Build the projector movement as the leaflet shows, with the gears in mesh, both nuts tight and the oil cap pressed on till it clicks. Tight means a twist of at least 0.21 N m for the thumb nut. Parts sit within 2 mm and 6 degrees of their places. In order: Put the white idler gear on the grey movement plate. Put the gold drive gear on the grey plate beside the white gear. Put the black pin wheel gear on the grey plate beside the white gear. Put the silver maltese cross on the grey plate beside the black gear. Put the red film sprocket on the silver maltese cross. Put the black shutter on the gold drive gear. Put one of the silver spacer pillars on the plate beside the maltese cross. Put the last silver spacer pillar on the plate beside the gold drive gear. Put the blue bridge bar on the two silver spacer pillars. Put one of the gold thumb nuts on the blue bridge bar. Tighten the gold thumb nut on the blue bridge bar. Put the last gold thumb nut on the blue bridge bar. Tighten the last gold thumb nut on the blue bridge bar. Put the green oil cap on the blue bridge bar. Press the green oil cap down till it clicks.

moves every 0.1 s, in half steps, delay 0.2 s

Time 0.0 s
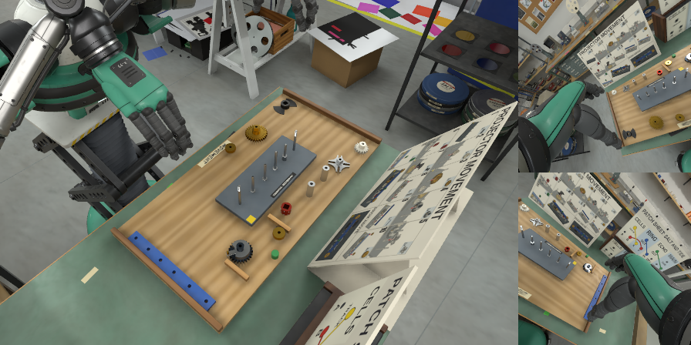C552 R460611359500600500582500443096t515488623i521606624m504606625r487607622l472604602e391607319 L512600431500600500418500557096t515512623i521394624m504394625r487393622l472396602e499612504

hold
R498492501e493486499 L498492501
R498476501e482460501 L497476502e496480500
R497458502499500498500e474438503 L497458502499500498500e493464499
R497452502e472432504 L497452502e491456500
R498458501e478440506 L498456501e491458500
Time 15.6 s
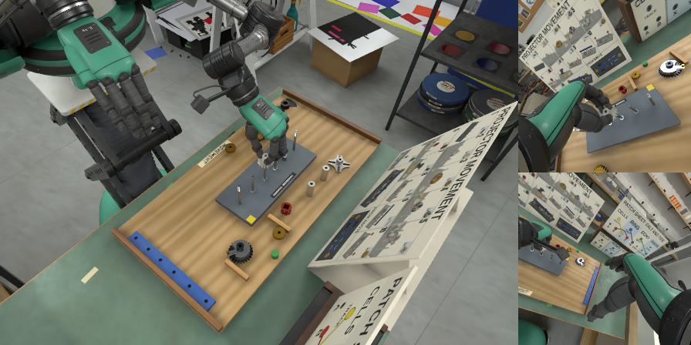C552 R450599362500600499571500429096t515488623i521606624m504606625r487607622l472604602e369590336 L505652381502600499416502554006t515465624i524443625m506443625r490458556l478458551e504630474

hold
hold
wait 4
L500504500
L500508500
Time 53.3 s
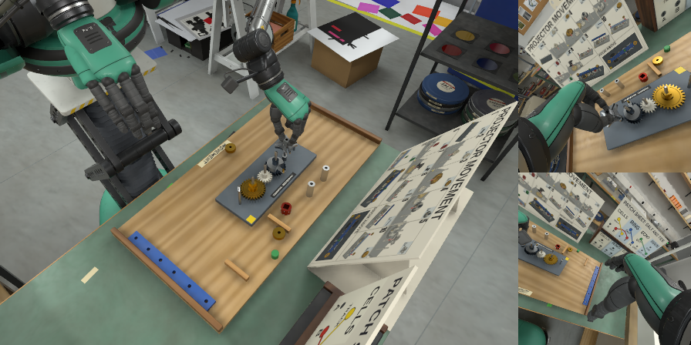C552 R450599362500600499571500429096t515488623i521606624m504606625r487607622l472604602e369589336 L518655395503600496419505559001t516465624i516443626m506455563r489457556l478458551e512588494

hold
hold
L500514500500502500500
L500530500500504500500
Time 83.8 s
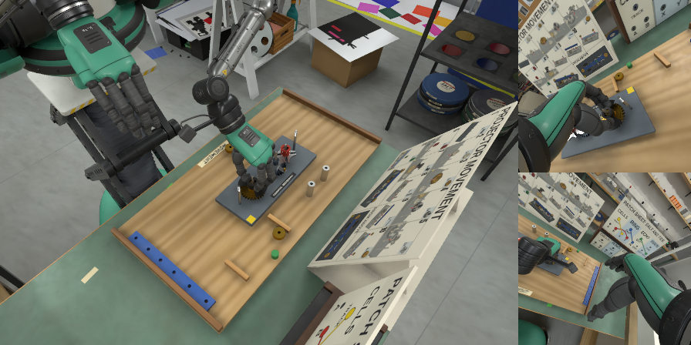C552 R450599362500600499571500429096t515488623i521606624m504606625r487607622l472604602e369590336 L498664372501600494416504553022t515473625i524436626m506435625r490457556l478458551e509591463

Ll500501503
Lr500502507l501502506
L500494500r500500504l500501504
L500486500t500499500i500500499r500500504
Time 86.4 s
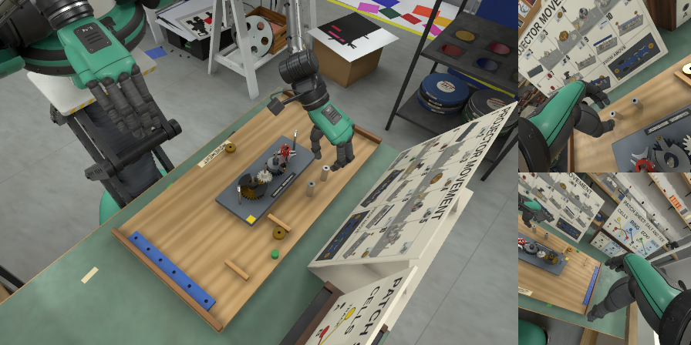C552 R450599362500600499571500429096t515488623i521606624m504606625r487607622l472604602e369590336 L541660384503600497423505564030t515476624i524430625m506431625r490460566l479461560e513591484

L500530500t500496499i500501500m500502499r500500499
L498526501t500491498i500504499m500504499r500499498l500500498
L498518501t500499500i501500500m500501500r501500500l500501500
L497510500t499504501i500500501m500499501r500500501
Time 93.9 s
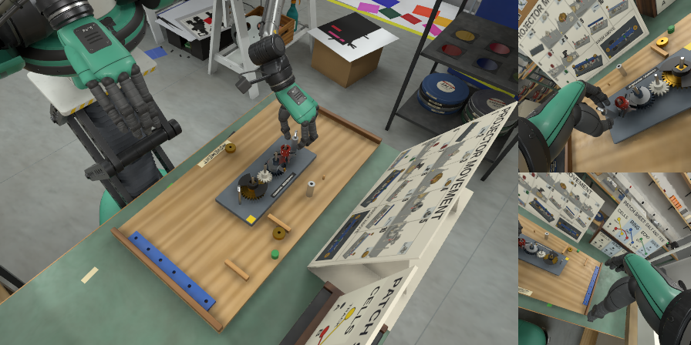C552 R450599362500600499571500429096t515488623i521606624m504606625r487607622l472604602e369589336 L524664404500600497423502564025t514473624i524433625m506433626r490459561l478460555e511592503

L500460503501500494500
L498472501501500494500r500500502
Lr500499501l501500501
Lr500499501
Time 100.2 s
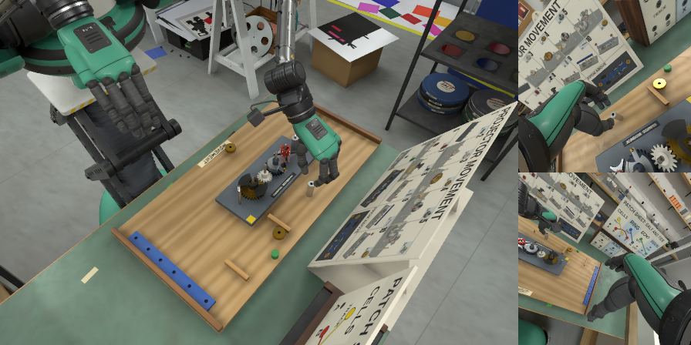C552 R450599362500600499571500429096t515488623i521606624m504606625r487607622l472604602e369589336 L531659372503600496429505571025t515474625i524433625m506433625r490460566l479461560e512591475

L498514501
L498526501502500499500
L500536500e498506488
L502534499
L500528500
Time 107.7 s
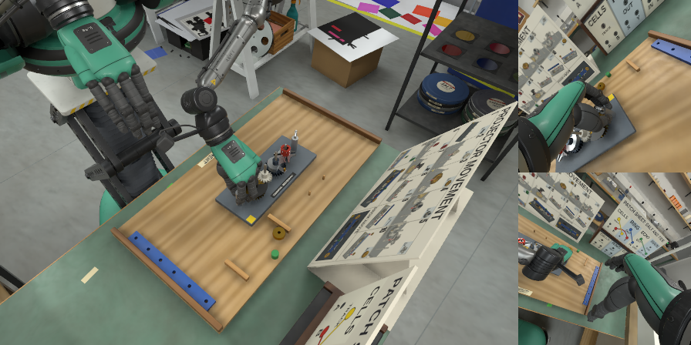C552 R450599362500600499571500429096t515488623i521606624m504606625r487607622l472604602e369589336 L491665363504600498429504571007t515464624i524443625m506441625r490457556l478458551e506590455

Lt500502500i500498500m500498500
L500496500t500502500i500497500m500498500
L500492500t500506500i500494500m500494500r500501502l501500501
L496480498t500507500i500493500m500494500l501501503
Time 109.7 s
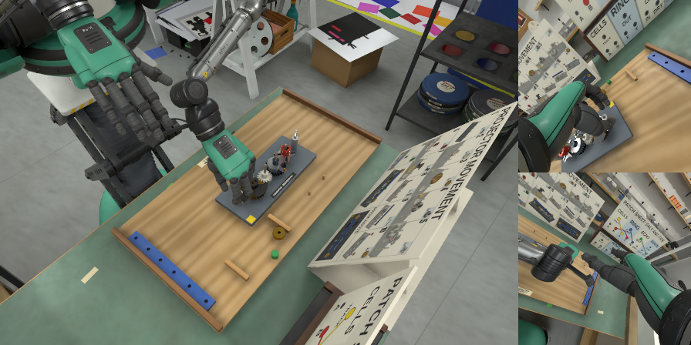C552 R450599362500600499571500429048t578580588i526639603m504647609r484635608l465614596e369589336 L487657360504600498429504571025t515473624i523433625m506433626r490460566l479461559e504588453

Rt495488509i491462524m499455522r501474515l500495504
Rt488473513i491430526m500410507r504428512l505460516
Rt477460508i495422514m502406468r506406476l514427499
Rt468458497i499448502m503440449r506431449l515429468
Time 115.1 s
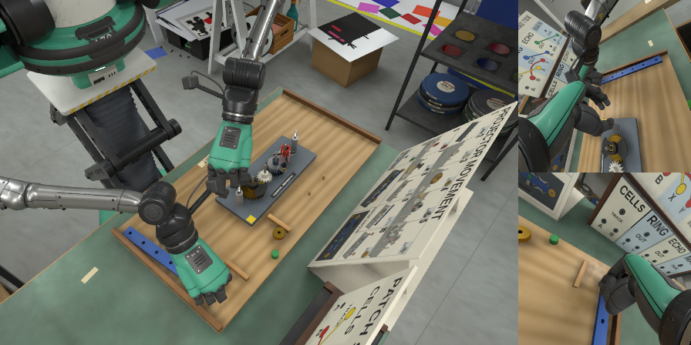C552 R481674317500600499568500427000t521544580i517548625m506544575r490540566l478538560e379617341 L484651362499600497526503597025t515473624i523433625m506433626r490460566l479461559e510589467

R499500540
R498500538
R496500537
R496498537
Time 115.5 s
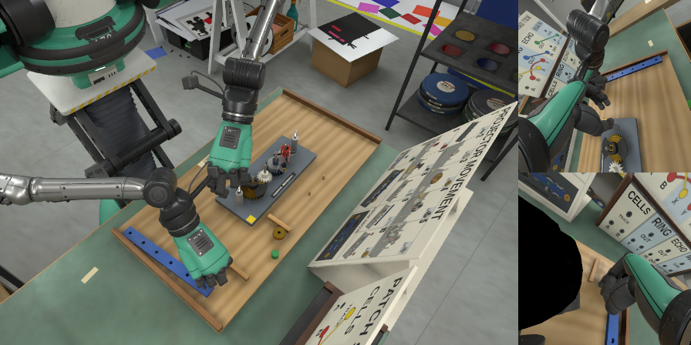C552 R481674324500600500568500427000t521544580i517548624m506544575r490540566l478538560e378617341 L484651361499600497526503597025t515473624i523433625m506433626r490460566l479461559e510589467

R498500535
R497500531
R498500525
R499500514
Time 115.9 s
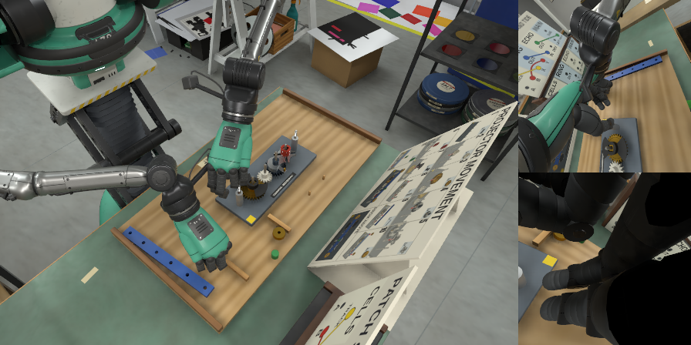C552 R481674332500600499568499427000t521544580i517548624m506544575r490540566l478538560e378618341 L484651362499600497526503597025t515473624i523433625m506433626r490460566l479461559e510589467

hold
hold
R498490494500498500500
R497480484500496500500
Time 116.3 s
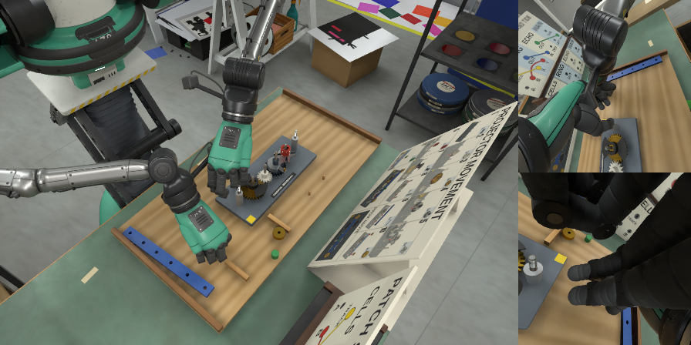C552 R480674335500600500568500427000t521544580i517548624m506544575r490540566l478538559e378618341 L484651362499600497526503597025t515473624i523433625m506433626r490460566l479461559e510589467

R496476457500494500500
R494482430500492500500
R493488410500492500500
R495496406500492500500
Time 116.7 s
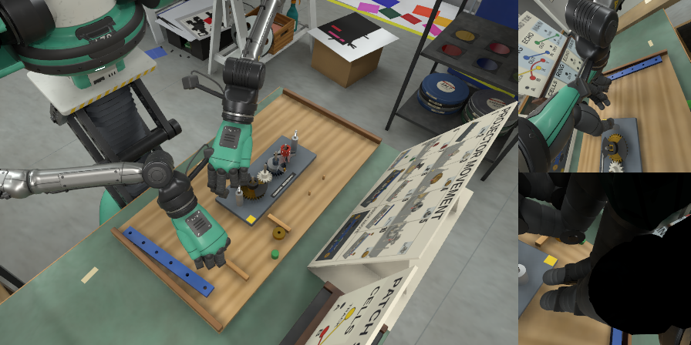C552 R480671329500600500571500429000t521544580i517548624m506544575r490540566l478538559e377617340 L484651362499600497526503597025t515473624i523433625m506433626r490460566l479461559e510589467

R497502414500492500500
R497508433499490498500
R496514457499490498500
R494518477499492498500
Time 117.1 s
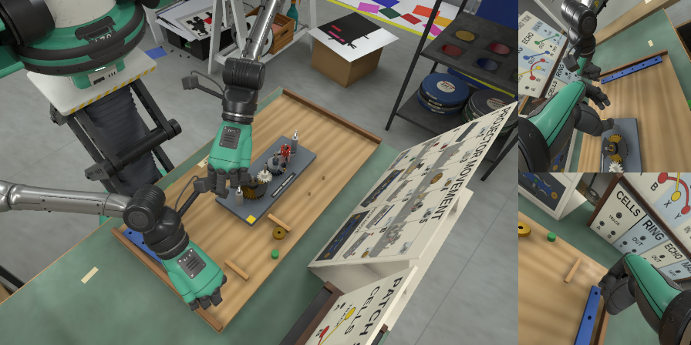C552 R479670311500600500575500434000t521544580i517548624m506544575r490540566l478538560e376614339 L484651361499600497526503597025t515473624i523433625m506433626r490460566l479461559e510589467

R491514495500492500500
R485510510500492500500
R475506520500492500500
R467502530500490500500
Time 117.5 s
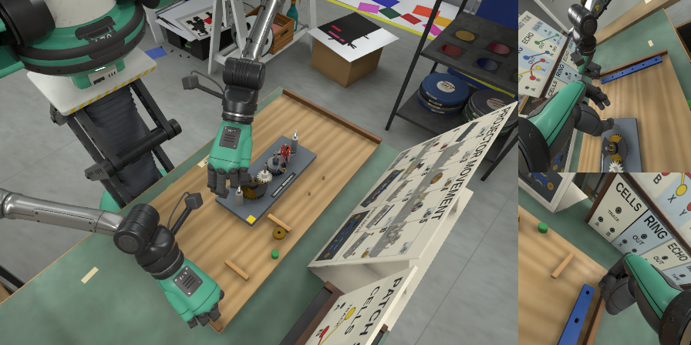C552 R477673307500600500579500439000t521544580i517548624m506544575r490540566l478538559e375615339 L484651361499600497526503597025t515473624i523433625m506433626r490460566l479461559e510589467

R458500534500488500500
R454500538500488500500
R452498542502490499500
R450500544503490500500
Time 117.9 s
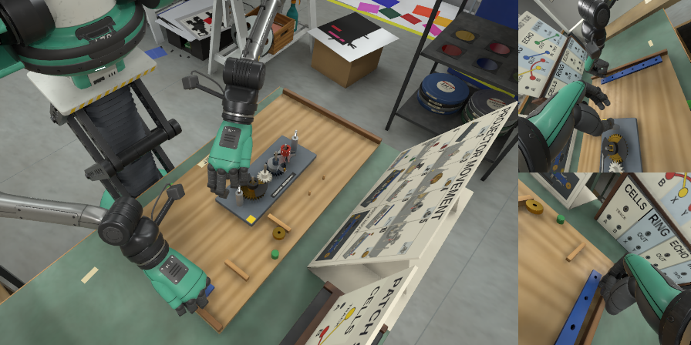C552 R470674313500600499584499445000t521544580i517548625m506544575r490540566l478538559e367615338 L484651361499600497526503597025t515473624i523433625m506433626r490460566l479461559e510589467

R452500542501488502500
R453498541501488502500
R459500539501490502500
R465500536500490500500
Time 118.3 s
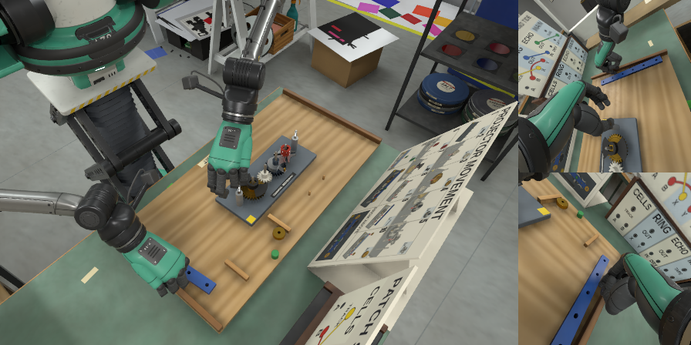C552 R460674322500600499588499452000t521544580i517548625m506544575r490540566l478538559e355614338 L484651361499600497526503597025t515473624i523433625m506433626r490460566l479461559e510589467

R477500535500488500500
R485498533501488502500
R494500528501488502500
R502500524500490500500
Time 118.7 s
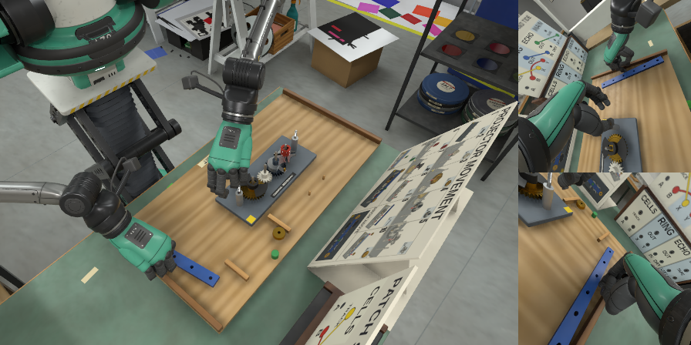C552 R453674330501600499591499459000t521544580i517548625m506544575r490540566l478538559e347613339 L484651362499600497526503597025t515473624i523433625m506433626r490460566l479461559e510589467

R507500521
R508500516
hold
R503498503
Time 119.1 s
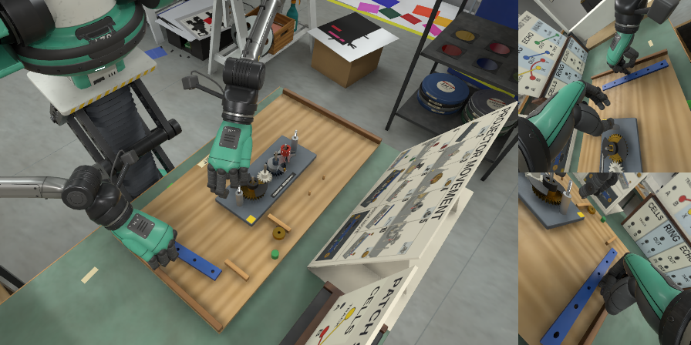C552 R454674334500600499593499464000t521544580i517548624m506544575r490540566l478538559e346613339 L484651361499600497526503597025t515473624i523433625m506433626r490460566l479461559e510589467

hold
R501498502500498500500
hold
R500500500
hold
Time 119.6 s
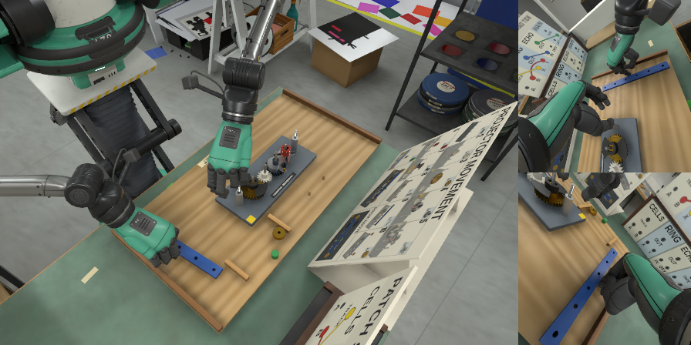C552 R454674335500600499594500465000t521544580i517548624m506544575r490540566l478538559e347613339 L484651361499600497526503597025t515473624i523433625m506433626r490460566l479461559e510589467

Lt500502501i500497501m500501499
Lt500512502i499486503m499512490
Lt500525501i497475501m499522473
Lt500533499i493469498m500520460
Lt500528497i493475496m501510461
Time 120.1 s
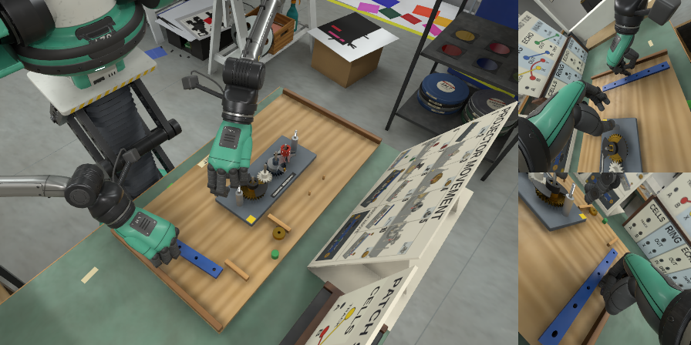C552 R454674335500600499594500465000t521544580i517548624m506544575r490540566l478538559e347613339 L484651362499600497526503597032t515480626i523424628m505441619r490460566l479461559e510589467

Lm501503479
hold
Lm500500497
Lm500499497
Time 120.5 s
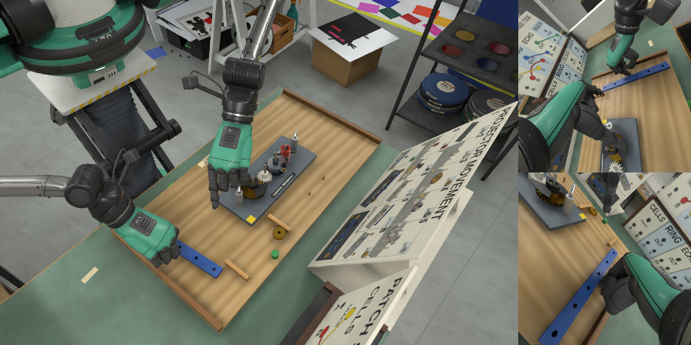C552 R454674335500600499594500465000t521544580i517548624m506544575r490540566l478538559e347613339 L484651362499600497526503597069t515511623i516396624m506457577r490460566l479461559e510589467

hold
hold
R499478498 Lt500493502i499502501
R495454494500502500500 L499500498t500488502i499507501
R490434485500506500500 L487506487500504500500t500485501i500512501
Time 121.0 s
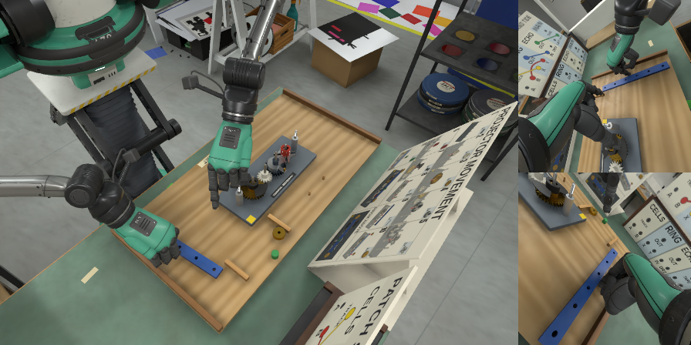C552 R454674335500600499594500465000t521544580i517548624m506544575r490540566l478538559e347613339 L484651362499600497526503597071t515512623i516396624m506456574r490460566l479461559e510589467

R484424474500512500500 L471516474500510500500t500488497i500513497
R475414463500518500500 L453528458500516500500t500491492i500511492
R470406457501522502500 L441536447500520500500t500490485i500511485
R470400454501524502500 L432540439500524500500t501490485i501511485e466532424
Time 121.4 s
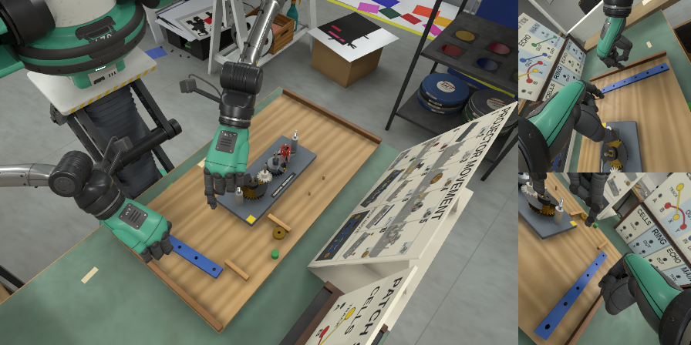C552 R452662332501600499592499461000t521544580i517548624m506544575r490540566l478538559e344609339 L481653359499600497529503596049t515497624i515409625m506456574r490460566l479461559e509590464

R470396455500524500500 L431544438500524500500t501489489i501510490e458534421
R472396456500524500500 L433544441499522498500t500495497i500499501
R474396456500522500500 L442542449499520498500t500494498i500502498m500500499r500500499l500500499
R477404459501520502500 L459538463497514500500t500498499i500503499m501500500r499500500l500500501
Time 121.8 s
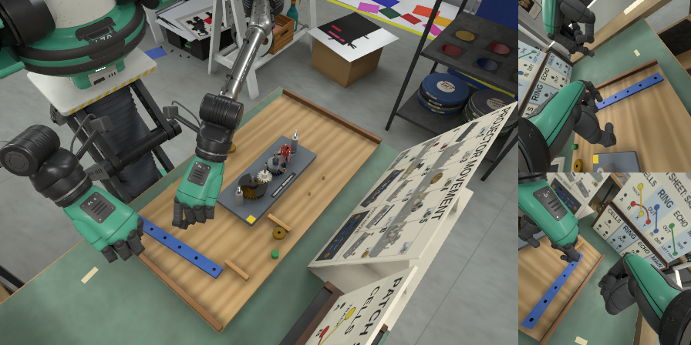C552 R446641323501600500584499446000t521544580i517548624m506544575r490540566l478538559e340603339 L468661347498600498544502590028t516484608i516424608m506456574r490460566l479461559e502597448

R479414462501520502500 L477532478497508500500t501496499i501502498m501500500l500500501
R484432471498516501500 L490518490498504501500i501503500m500500501l500500501
R489452480498510501500 Lt500498499i501505498m499500499r500500499l500500499
R494474489500506500500 Lt500493498i501511496m500500497r501500497l501500497
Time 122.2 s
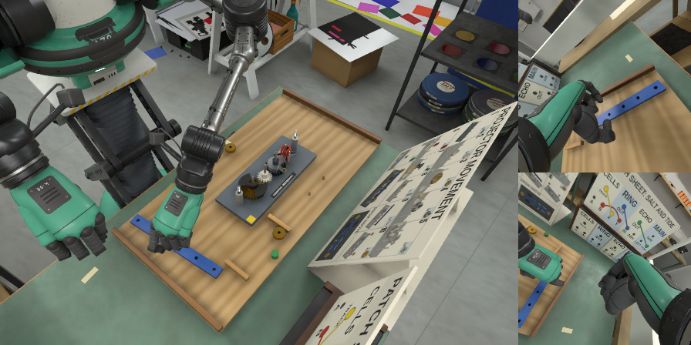C552 R441621314501600500575500433000t521544580i517548624m506544575r490540566l478538559e341598339 L459669339499600498554502584022t516479606i516426608m507457574r490460566l479461560e494604438

Lt500499500i500501500m499500500r501500500l501500500
Lt500498500i500502501m501500500r500499500l501500500
Lt500503501i499496502m500500502r500500501l500500502
Ll500500501
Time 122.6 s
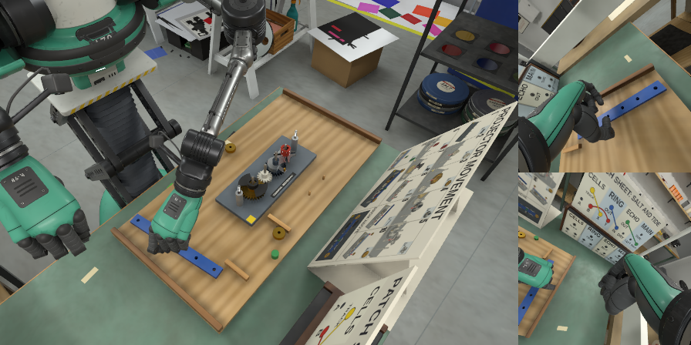C552 R439615311500600500571500430000t521544580i517548624m506544575r490540566l478538559e342596338 L458670338498600498554503584013t517474605i518434605m506457572r490460565l479461558e494605438

hold
hold
hold
L502512499
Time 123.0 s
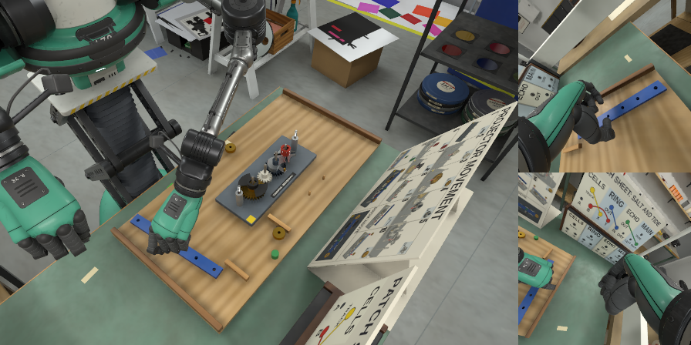C552 R439615311500600500571500430000t521544580i517548624m506544575r490540566l478538559e342596338 L458670338498600498554503584018t517477606i517430607m506457574r490460566l479461560e494605438

L500526497500500497500
L499534498
L500534500
L501528502
L501518502e496506498
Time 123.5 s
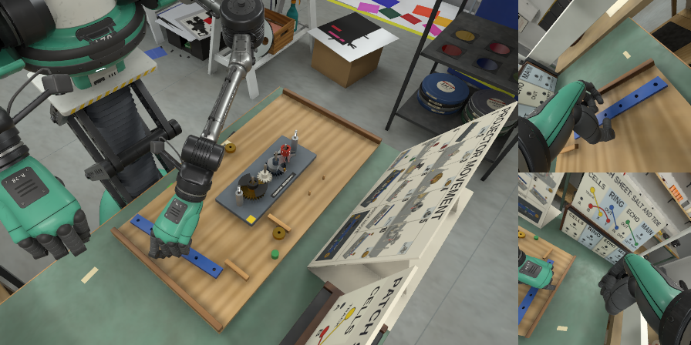C552 R439615311500600500571500430000t521544580i517548624m506544575r490540566l478538559e342596338 L458674338499600498554502584018t517477606i517430607m506457574r490460566l479461560e493607437

L498508501e498500501
L500502500e499498498
hold
hold
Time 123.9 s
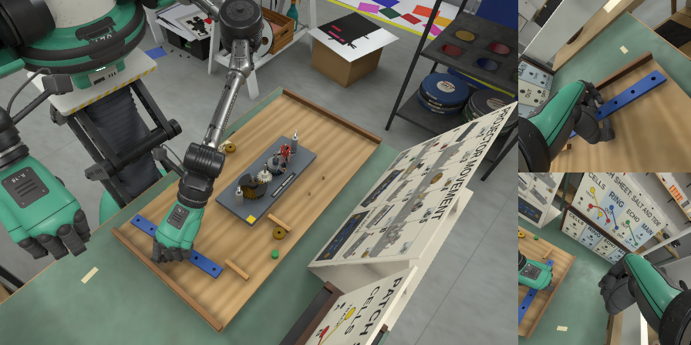C552 R440615311500600500571500430000t521544580i517548624m506544575r490540566l478538559e342596338 L459679338499600498554502584018t517477606i517430607m506457574r490460566l479461560e492609437

hold
Li500499501
Lt501495500i501504500
hold
Li500505500
Li500505500
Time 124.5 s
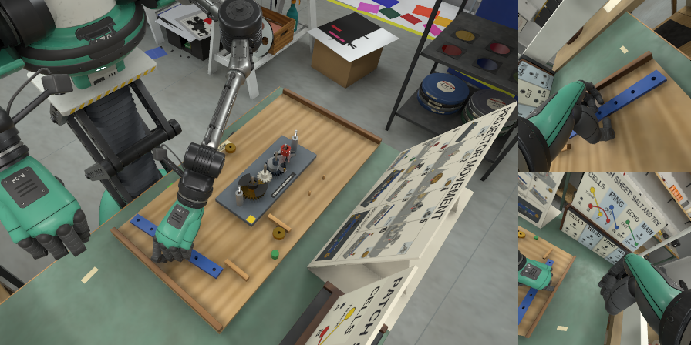C552 R439615311500600500571500430000t521544580i517548624m506544575r490540566l478538559e342596338 L459679338499600498554502584015t517475606i517431607m506457574r490460566l479461560e492609437

hold
Lt500498500i500502500
Lt500499499i501502499
L500498500t500494498i501507497m500500497r500499498l500500498
L500490500t501489495i502512494r500500497
L500480500498502501500t501488495i502512494m500500497l501500497
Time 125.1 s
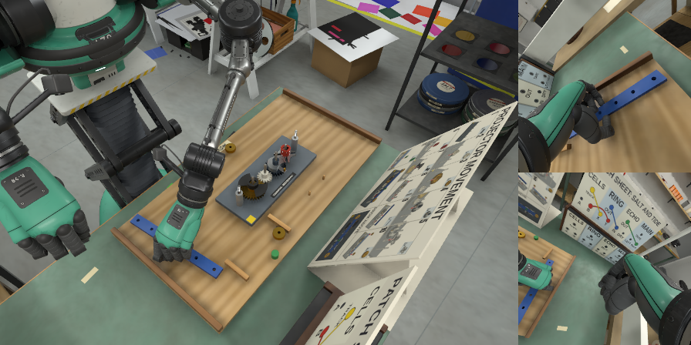C552 R439615311500600500571500430000t521544580i517548624m506544575r490540566l478538559e342596338 L459679338499600498554502584011t517472606i518435608m506457574r490460566l479461560e492609437

L500472500t501486494i502514494m500500497r500500497l501499497
L506460508500508500500i503514494m500500497r500500497
L516442516500518500500m500500497l500500498
L533434530500534500500m500500497r500500497l500500498
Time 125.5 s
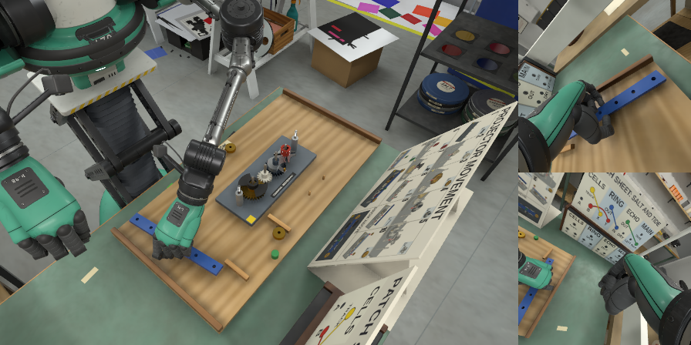C552 R439615311500600500571500430000t521544580i517548624m506544575r490540566l478538560e342596338 L459676338499600497555503583009t518471606i518436607m506457571r490460563l479461557e493608437

L552434548500550500500e523488525
L565442560501564502500i501514492m500500497r500499497l500499498e518490522
L569450565501570502500
L570462566503572500500m500500497r499499498l500499498
